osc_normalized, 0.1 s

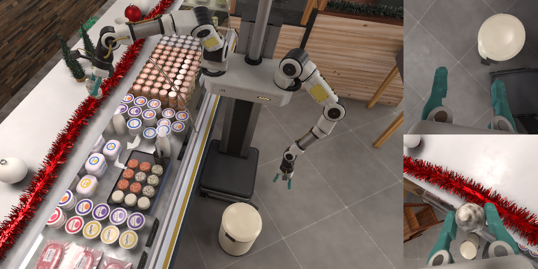R 488 -540 1336, 42 -36 -83, -75 -65 -10, 43. L 313 297 687, 40 3 -92, -37 -91 -19, 71. Camera 1104 2 2007, -60 -13 -79, -24 97 3

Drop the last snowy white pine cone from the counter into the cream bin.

[0.022, 0.143, -0.034, 0.037, -0.001, 0.109, 0.09, 0.000, 0.000, 0.000, 0.000, 0.000, 0.000, -0.97]
